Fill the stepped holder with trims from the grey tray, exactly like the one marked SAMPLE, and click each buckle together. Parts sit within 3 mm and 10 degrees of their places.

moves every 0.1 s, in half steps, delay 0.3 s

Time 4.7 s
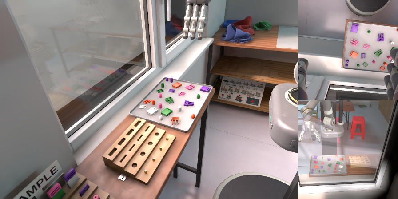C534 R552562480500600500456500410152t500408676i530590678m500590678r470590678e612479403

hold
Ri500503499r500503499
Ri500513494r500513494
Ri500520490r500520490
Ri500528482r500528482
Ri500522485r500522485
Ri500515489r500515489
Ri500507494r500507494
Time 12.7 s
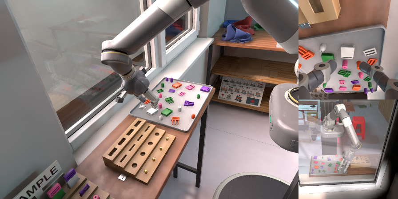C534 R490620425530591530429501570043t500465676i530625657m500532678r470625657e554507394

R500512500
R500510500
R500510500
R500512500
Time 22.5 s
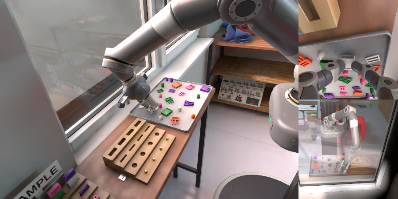C534 R491623424530591529429500571010t500482676i530611667m500516678r470611667e549514367

R503466488498514518500
R504480485498516521500
R503486483496514522500
R504486485495514523500
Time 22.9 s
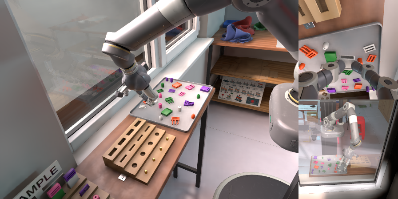C534 R491612423523593527433495574010t500482676i530611667m500516678r470611667e557506366

R505486487495514523500
R504486485497514524500
R503486483497514524500
R504486485496514522500
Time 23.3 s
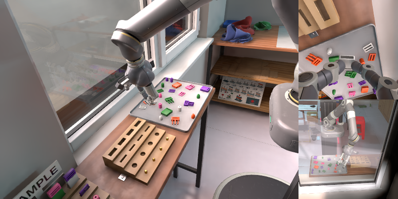C534 R491609419509597523443487581010t500482676i530611667m500516678r470611667e566498366

R504486485495514523500
R504486485496514525500
R504486485497514524500
R504486485496514522500
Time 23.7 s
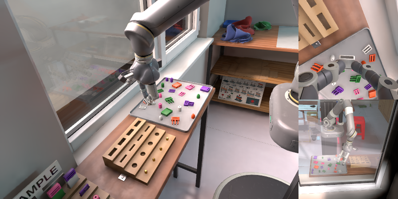C534 R491606416494598520456479587010t500482676i530611667m500516678r470611667e576491366

R502488486496514522500
R504488485497514524500
R504486485497514524500
R503488483495514523500
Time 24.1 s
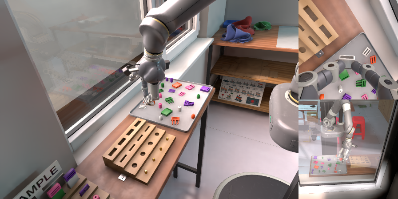C534 R492603412476595519472474593010t500482676i530611667m500516678r470611667e586486367

R501494484495516523500
R500498486497516524500
R497502485497514524500
R498504487497514524500
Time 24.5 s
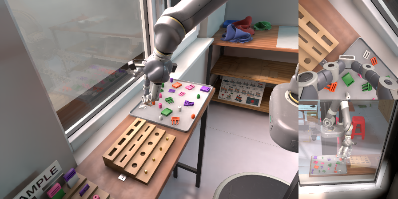C534 R492601409463591520486474595010t500482676i530611667m500516678r470611667e595482368

R496506488497514524500
R497506485497514524500
R497506485496514522500
R497506485496514522500
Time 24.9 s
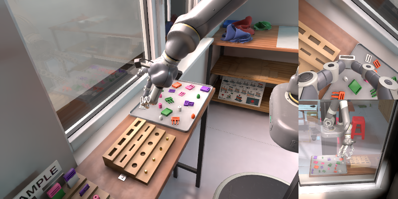C534 R491601406450583523502474597010t500482676i530611667m500516678r470611667e599481365

R496506488497514524500
R495506486497514524500
R498506487497514524500
R496506488497514524500
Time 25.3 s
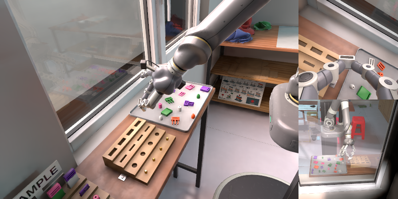C534 R490602403438574527517479596010t500482676i530611667m500516678r470611667e599483357

R495506486496514525500
R495508486497514524500e484520460
R495508486497514524500
R497508485497514524500
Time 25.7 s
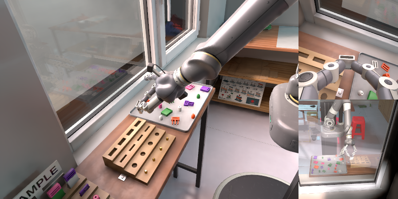C534 R488603400429562533531485594010t500482676i530611667m500515678r470611667e597487349

R497508485497514524500
R495514486498514521500e478536452
R493528490497510517500e469542456
R495536496498506511500e465542461
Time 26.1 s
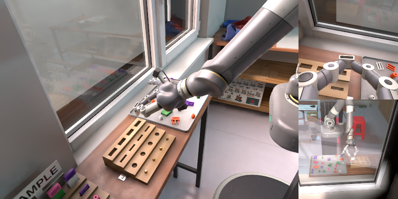C534 R487604397423549540543494590010t500482676i530611667m500515678r470611667e593493338

R499534498
R500522500
R501510502
hold
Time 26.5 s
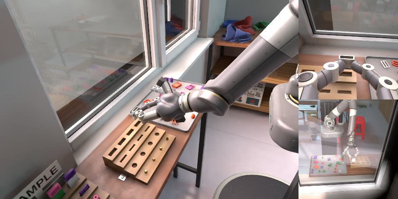C534 R486610395421542545549501587010t500482676i530611667m500515678r470611667e586501330

hold
hold
R500500500499500498500
R502500499499498496500
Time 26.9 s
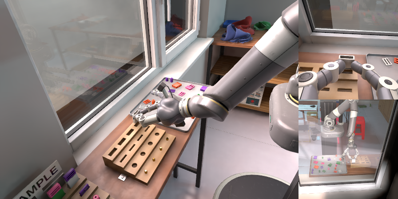C534 R486613395421541545549501587010t500482676i530611667m500515678r470611667e585502330

R502502499499498496500
R502504499498500497500
R500504497
hold
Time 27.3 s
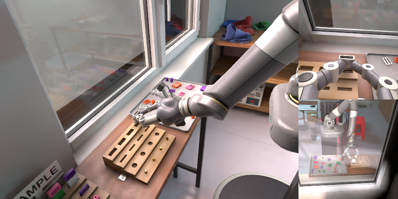C534 R486613395421544544549500587010t500482676i530611667m500515678r470611667e585501331

R500502500
R500504500
hold
hold
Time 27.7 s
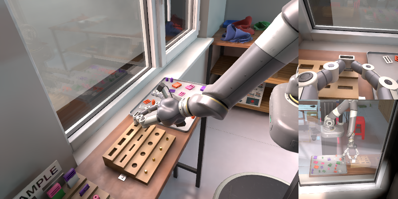C534 R487614395422544543549501587010t500482676i530611667m500515678r470611667e585501331

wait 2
R500502503500498500500
hold
R498504501
hold
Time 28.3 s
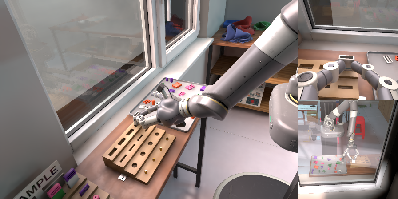C534 R486614395422544543549501587010t500482676i530611667m500515678r470611667e585501332

R502504499
hold
R501504502
R500504500
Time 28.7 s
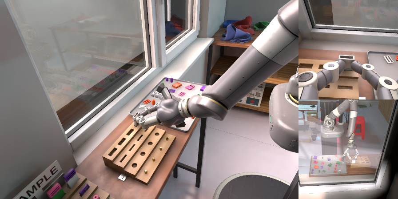C534 R486615395421544543548501588010t500482676i530611667m500515678r470611667e584502332

hold
R500502500
R500506500
R500506500
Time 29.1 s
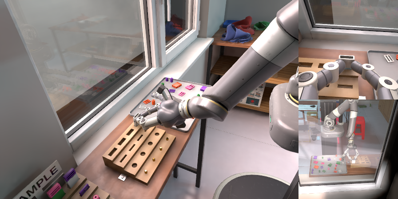C534 R486616395421544543548501588010t500482676i530611667m500515678r470611667e583502331

R500506500
R501504502
R501504502
hold
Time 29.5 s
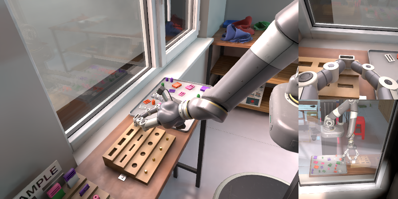C534 R486617395421544543548501588010t500482676i530611667m500515678r470611667e582503331

hold
hold
Ri500501500r500501500
Rt500500499i500506496m500499499r500506496
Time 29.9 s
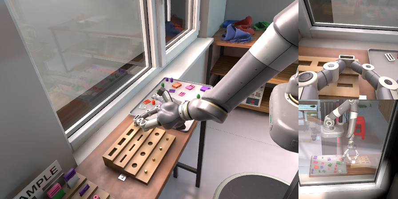C534 R487618395421544543548501588010t500482676i530612667m500515678r470612667e582504331

Rt500497500i500511491m500503500r500511491
Rt500496500i500512490m500504500r500512490
Rm500505500
Rm500503500
Ri500501499m500501500r500501499
hold
R502500499
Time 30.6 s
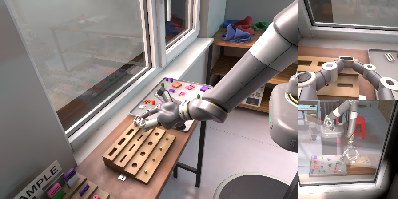C534 R487618395421544543548501588017t500479676i530624657m500519678r470624657e582504331

R503498498
R506494498
R508488497
R509484496
R508480497
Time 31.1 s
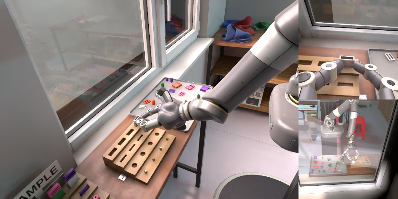C534 R487617395421544543548501588018t500478676i530624657m500520678r470624657e583503331

R506482498
hold
R500498500
hold
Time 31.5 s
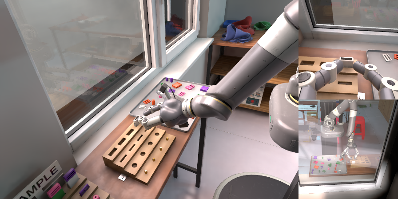C534 R489613394421545543548501588018t500478676i530624657m500520678r470624657e587499332

hold
R501482502500498497500
R504466502501496494500
R509472509502492486500
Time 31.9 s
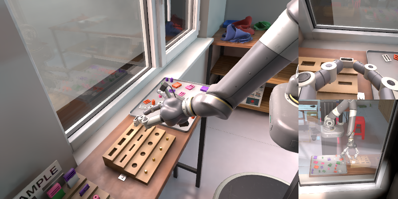C534 R489613394421545543548500588018t500478676i530624657m500520678r470624657e587499332

R509486513505488479500
R509492516504484475500
R512492516503484473500
R513492518503484473500
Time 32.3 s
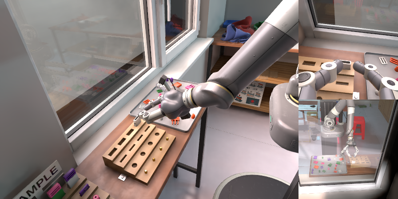C534 R490608395424551539542494590018t500478676i530624657m500520678r470624657e594491341

R512494516505482472500
R510494517505482472500
R513492518503484473500
R512494516503484473500
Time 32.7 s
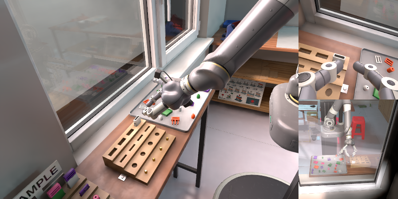C534 R493607399431565531527484595018t500478676i530624657m500520678r470624657e599484354

R510494515505484472500
R510494517505484472500
R509496516505482472500t500499500m500501500
R509496516505482472500
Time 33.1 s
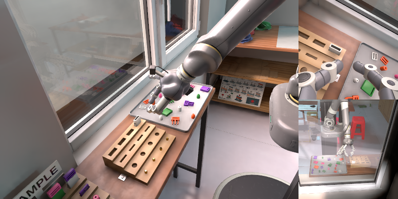C534 R496606402442578525511476597018t500478676i530624657m500520678r470624657e601482360

R510494515505484472500e490498524
R510496515503484473500e485500520
R508500519503484473500e476504507
R506506515503484470500
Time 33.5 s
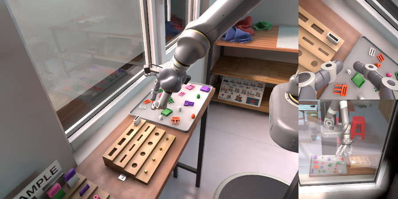C534 R499605405457588521492473596020t500477676i530624657m500520678r470624657e600481365

R506508515505484472500
R504510516505482472500
R506512518505482472500
R503512518505484472500
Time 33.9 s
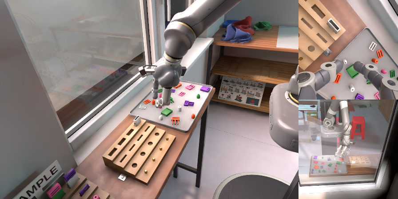C534 R501606409474594520474473593020t500477676i530624657m500521678r470624657e594483366

R503510518503484473500
R504510519503484473500
R504512519506484474500
R504512516506482474500
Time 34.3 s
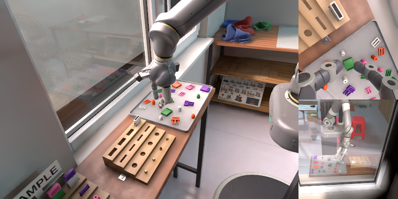C534 R503608414494598520455479587020t500477676i530624657m500521678r470624657e584487365

R504510516505482472500
R506510518505484472500
R506512518505484472500
R504512516506484474500
